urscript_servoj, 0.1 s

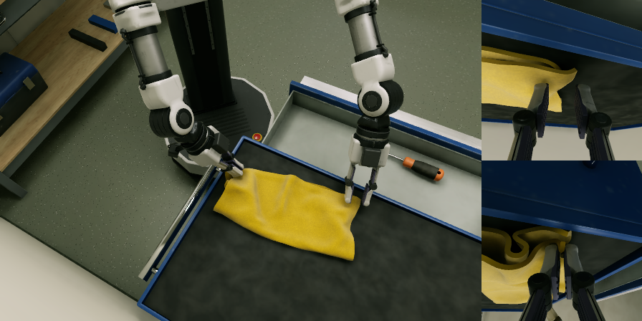R joints 123 -11 80 59 -38 -102, 684 -52 986, 22 48 -85, -91 41 0, 3. L joints 111 0 53 37 -28 -56, 838 182 1000, 55 -29 -79, 46 89 0, 25. Torso joints 700. Camera 1087 -117 1766, -47 9 -88, 28 96 -5
servoj([2.1386, -0.1973, 1.3899, 1.0290, -0.6590, -1.7809]) # right
rq_move(246) # right
servoj([1.9309, -0.0073, 0.9188, 0.6535, -0.4868, -0.9758]) # left
rq_move(188) # left
set_torso([0.700])

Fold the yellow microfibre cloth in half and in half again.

servoj([2.1381, -0.1972, 1.3891, 1.0280, -0.6597, -1.7805]) # right
rq_move(255) # right
servoj([1.9199, -0.0074, 0.9150, 0.6619, -0.4808, -0.9847]) # left
